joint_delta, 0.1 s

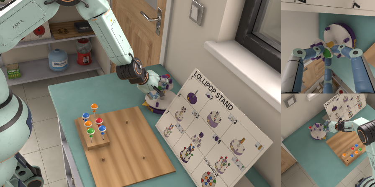R joints 15 42 107 -66 -29 -107, 627 -62 133, 66 26 -70, -74 35 -57, 22, tips 0 -18 146, 15 9 145, -18 10 146. Torso joints 320. Base. Camera 114 -968 911, 34 71 -61, 92 -38 6

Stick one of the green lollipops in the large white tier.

R497498492466521534485t500509496i490497495m514491493 B500500500
